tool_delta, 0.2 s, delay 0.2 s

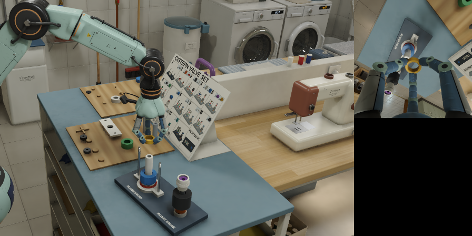R -44 706 1149, 0 100 0, 77 0 64, 30, tips 0 -22 147, 20 12 146, -20 11 146. Base. Camera 902, 3 48 88, 100 -6 0

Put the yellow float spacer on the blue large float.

R478485518500499500486t500511496i486492493m513491493 B500500500
